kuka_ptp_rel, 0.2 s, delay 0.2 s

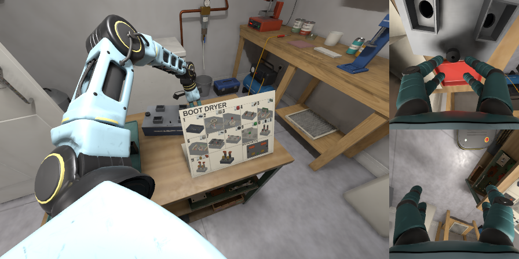R joints -10 131 25 119 -49 79 129, 382 -260 314, 0 0 -100, 0 100 0, 112, tips 19 -66 131, 19 66 131, -19 66 131, -19 -66 131. L joints -54 137 8 73 -24 45 34, 554 436 114, 20 -16 -97, 62 78 0, 37, tips 19 26 131, 19 -27 131, -19 -26 131, -19 26 131. Torso joints 703. Base. Head 42 48. Camera 112 53 601, 49 45 -75, 67 -74 0

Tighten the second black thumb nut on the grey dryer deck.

R: PTP_REL {A1 -0.07, A2 -0.06, A3 -0.11, A4 0.15, A5 -0.16, A6 -0.20, A7 0.06}
L: PTP_REL {A1 0.30, A2 -0.16, A3 0.45, A4 1.42, A5 -4.28, A6 -1.86, A7 11.65}
L: GRIP(36.9)
SET_torso({t1 1.4})
